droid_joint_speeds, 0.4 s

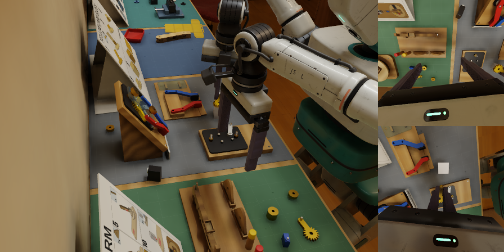R joints -28 137 45 121 -51 76 -2, 352 -210 127, 0 -1 -100, -84 54 0, 12. L joints 121 17 -98 86 119 -94 68, 439 40 168, 0 0 -100, 0 -100 0, 128. Torso joints 204. Base. Camera 780 531 700, -31 -71 -64, -93 37 5

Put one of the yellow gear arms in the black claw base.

[-0.68, 0.11, 0.31, 0.05, -0.47, -0.20, 0.29, 1.00, 0.00, 0.00, 0.00, -0.01, 0.00, -0.01, 0.00, 0.00, -0.003, 0.000, 0.000, 0.000]
